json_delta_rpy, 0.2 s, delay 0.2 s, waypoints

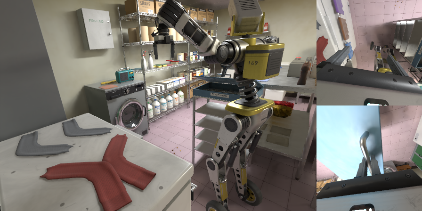R 362 -263 1009, 22 8 -97, -28 96 2, 12. L 345 334 1212, 0 0 -100, 0 -100 0, 110. Base. Camera -509 896 1266, 81 -47 -34, -52 -85 -6

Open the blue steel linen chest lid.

{"right": {"position": {"x": 5.7, "y": -17.5, "z": 22.0}, "rotation": {"roll": -0.7, "pitch": -1.0, "yaw": -0.1}, "grip": 0.01}, "left": {"position": {"x": -0.1, "y": -1.5, "z": 0.6}, "rotation": {"roll": 0.1, "pitch": 0.0, "yaw": 0.0}}}
